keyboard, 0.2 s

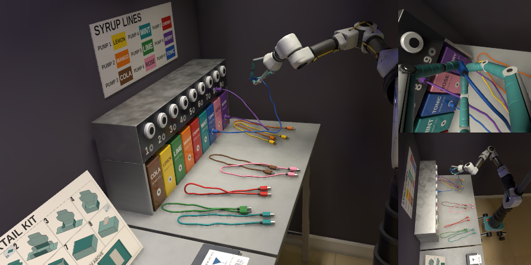R 210 526 1743, -42 64 64, 54 75 -38, 11, tips 0 -17 198, 8 4 198, -9 5 198. Base. Camera 1681, -4 41 91, 99 10 0

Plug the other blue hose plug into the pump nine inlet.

> a37 f14 w29 i6 q10 j2 z14
